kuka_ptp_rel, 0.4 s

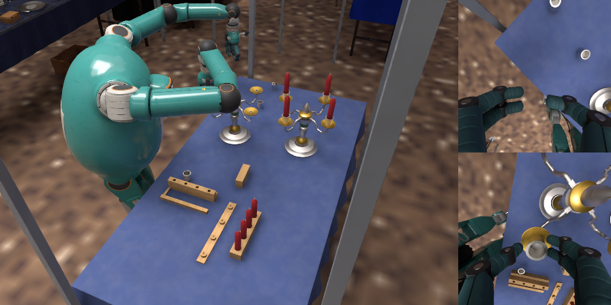R joints 91 33 -67 110 -90 95 -65, 346 8 988, 0 0 -100, 94 -34 0, 37, tips 0 -27 145, 12 27 147, -12 27 147. L joints 76 65 -60 69 -91 92 -63, 545 389 966, 0 0 -100, 12 -99 0, 30, tips 0 24 129, 12 -23 130, -12 -23 130. Torso joints 487. Base. Camera 98 -1309 1883, 18 73 -66, 97 -25 -2

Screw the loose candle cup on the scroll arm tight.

R: PTP_REL {A1 -0.22, A2 0.48, A3 0.12, A4 0.23, A5 -0.08, A6 0.02, A7 -47.40}
L: GRIP(30.3)
